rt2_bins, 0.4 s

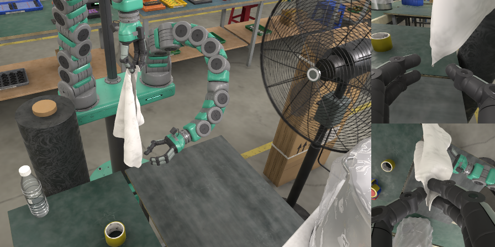R 539 -138 487, 12 2 -99, -42 91 -3, 1, tips 0 -16 145, 12 1 147, -12 2 146. L 580 -109 99, 1 -98 -19, -100 -1 0, 31, tips 0 25 146, 12 -23 147, -12 -23 147. Camera 1355 -520 989, -62 46 -63, 55 83 6

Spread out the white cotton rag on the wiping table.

0 128 128 128 128 128 128 255 128 128 128 128 128 128 128 128 128 125 105 122 112 127 144 192 128 128 128 128 128 128 128 128 128
